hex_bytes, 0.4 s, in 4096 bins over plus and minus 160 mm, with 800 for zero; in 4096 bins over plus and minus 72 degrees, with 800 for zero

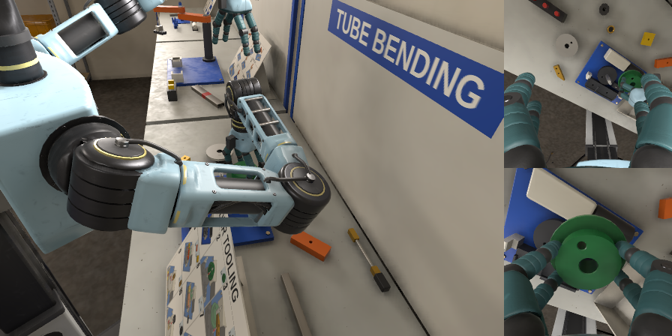R -13 519 654, 0 100 -1, 67 -1 -74, 56, tips 20 -35 130, 19 37 131, -19 36 131, -19 -35 131. L -41 249 866, 0 100 0, 69 0 -73, 112, tips 19 66 131, 19 -66 131, -19 -66 131, -19 66 131. Base. Camera 685, 1 62 79, 100 -2 0

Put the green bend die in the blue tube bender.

7D466280380680042CA0F80080080080D7F97FF80D8037FF80D7FA7FE800800800800800800000800800800800800800800800800800800800800800800
